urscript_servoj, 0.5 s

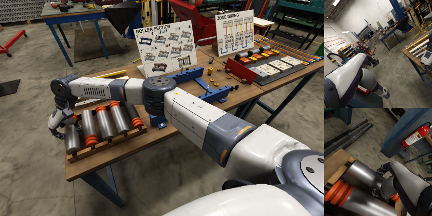R joints 79 -6 -85 49 96 -64 -40, 590 153 43, 0 -14 -99, 1 99 -14, 40, tips 15 19 124, 24 75 125, 7 75 125, -10 41 57, -21 40 52. L joints 92 98 -53 129 81 -68 35, 442 396 374, 42 0 -91, -91 0 -42, 96, tips 15 12 123, 21 -106 124, 4 -106 125, -13 -107 122, -28 -104 102. Torso joints 680. Base. Camera 123 -36 542, 61 -31 -72, -45 -89 0
servoj([1.3852, -0.1002, -1.4847, 0.8497, 1.6794, -1.1245, -0.6976]) # right
rq_move(148) # right
set_thumb([0.015, 0.019, 0.124]) # right
set_index([0.024, 0.075, 0.125]) # right
set_middle([0.007, 0.075, 0.125]) # right
set_ring([-0.010, 0.041, 0.057]) # right
set_little([-0.021, 0.040, 0.052]) # right
servoj([1.6058, 1.7156, -0.9253, 2.2487, 1.4172, -1.1829, 0.6094]) # left
rq_move(0) # left
set_thumb([0.015, 0.012, 0.123]) # left
set_index([0.021, -0.106, 0.124]) # left
set_middle([0.004, -0.106, 0.125]) # left
set_ring([-0.013, -0.107, 0.122]) # left
set_little([-0.028, -0.104, 0.102]) # left
set_torso([0.680])
set_base([0.000, 0.000, 0.0000])

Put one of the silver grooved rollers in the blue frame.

servoj([1.4537, -0.0905, -1.4418, 0.8873, 1.6899, -1.1920, -0.6512]) # right
rq_move(187) # right
set_thumb([0.018, 0.054, 0.112]) # right
set_index([0.022, 0.055, 0.120]) # right
set_middle([0.005, 0.056, 0.119]) # right
set_ring([-0.011, 0.042, 0.056]) # right
set_little([-0.021, 0.041, 0.051]) # right
servoj([1.6066, 1.7176, -0.9249, 2.2511, 1.4180, -1.1826, 0.6101]) # left
set_base([0.000, 0.000, 0.0001])
